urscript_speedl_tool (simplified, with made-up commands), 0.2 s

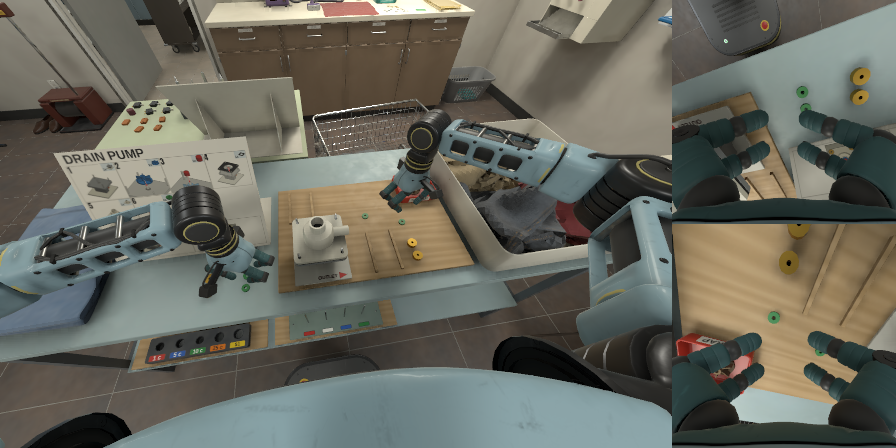R 188 481 411, 0 100 -1, -89 -1 -45, 41, tips 19 -27 112, 19 30 115, -19 28 113, -19 -29 114. L -204 486 207, 0 100 1, -99 0 16, 26, tips 19 20 109, 19 -21 109, -19 -22 109, -19 22 109. Base. Head -9 54. Camera 583, 0 82 58, 100 0 0

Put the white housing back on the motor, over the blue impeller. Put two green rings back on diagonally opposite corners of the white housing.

right: speedl(in_tool([-0.035, -0.039, 0.169, -0.03, 0.01, 0.72]), a=5)
right: rq_move(195)
right: set_thumb([0.002, 0.034, -0.004])
right: set_index([0.000, -0.025, -0.011])
right: set_middle([0.000, -0.028, -0.006])
right: set_ring([0.000, 0.027, -0.007])
left: speedl(in_tool([0.058, 0.070, 0.193, 0.01, 0.01, -0.76]), a=5)
left: rq_move(214)
left: set_thumb([0.000, -0.022, -0.014])
left: set_index([0.000, 0.035, -0.020])
left: set_middle([0.000, 0.039, -0.022])
left: set_ring([0.000, -0.044, -0.022])
set_base([0.000, 0.000, 0.00])
set_head([0.00, 0.00])
